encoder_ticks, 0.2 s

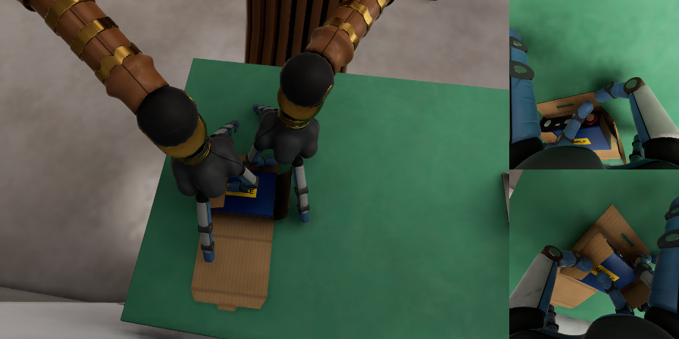R joints 36 55 -116 75 65 -53 -38, 619 -106 44, 0 16 -99, -1 99 16, 18, tips 0 -18 161, 146 0 157, 0 19 162, -146 0 157. L joints -12 4 -15 81 5 -78 -35, 527 -4 10, 6 -12 -99, -48 87 -14, 13, tips 0 16 163, 144 0 160, 0 -16 163, -145 0 158. Torso joints 659. Base. Camera 833 14 708, -37 -9 -93, -16 99 -3
2453,2678,729,2899,2787,1450,1613,18,0,-18,161,146,0,157,0,19,162,-146,0,157,1911,2089,1873,2968,2109,1163,1654,13,0,16,163,144,0,160,0,-16,163,-145,0,158,659,0,0,2048

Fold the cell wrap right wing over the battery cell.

2451,2668,730,2883,2792,1461,1598,24,0,-24,168,146,0,157,0,19,163,-146,0,157,1911,2089,1873,2958,2110,1173,1653,13,0,16,163,147,0,156,0,-16,163,-145,0,158,659,0,0,2048
